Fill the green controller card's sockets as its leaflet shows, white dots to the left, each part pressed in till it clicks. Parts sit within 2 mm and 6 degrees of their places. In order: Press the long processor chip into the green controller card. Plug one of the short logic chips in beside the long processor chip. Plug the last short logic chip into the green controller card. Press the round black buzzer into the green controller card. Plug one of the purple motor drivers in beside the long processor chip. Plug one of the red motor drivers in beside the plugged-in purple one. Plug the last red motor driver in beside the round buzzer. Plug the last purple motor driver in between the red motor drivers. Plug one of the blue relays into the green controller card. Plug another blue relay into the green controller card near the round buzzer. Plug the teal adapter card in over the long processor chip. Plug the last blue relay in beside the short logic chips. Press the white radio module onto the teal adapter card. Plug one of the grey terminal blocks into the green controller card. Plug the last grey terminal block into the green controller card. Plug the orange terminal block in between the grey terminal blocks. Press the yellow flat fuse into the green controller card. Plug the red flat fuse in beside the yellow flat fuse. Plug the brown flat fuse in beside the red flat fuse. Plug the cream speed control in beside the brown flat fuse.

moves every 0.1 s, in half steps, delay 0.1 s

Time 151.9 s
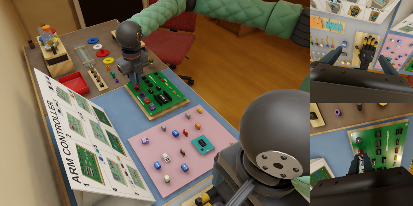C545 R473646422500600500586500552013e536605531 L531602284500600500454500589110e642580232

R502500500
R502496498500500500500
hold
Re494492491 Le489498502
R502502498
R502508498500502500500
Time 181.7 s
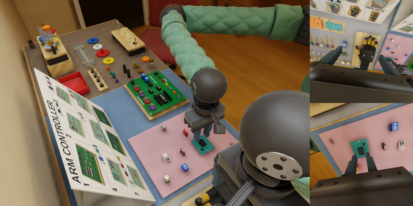C545 R529650357500600500412500453027e516605482 L531602283500600500454500589110e641579232

hold
hold
hold
R500504500
R498512500
R500516500
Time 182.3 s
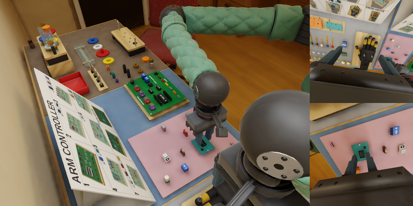C545 R530651356500600500412500453027e516606480 L531602283500600500454500589110e642579232

R502516500
R502510500
hold
hold
R502496500500500500482
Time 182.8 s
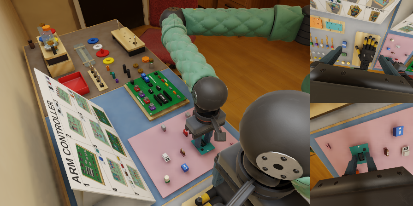C545 R530654356500600500412500453027e516608480 L531602283500600500454500589110e642579232

hold
hold
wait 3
R502496500
R502484500
R499470504
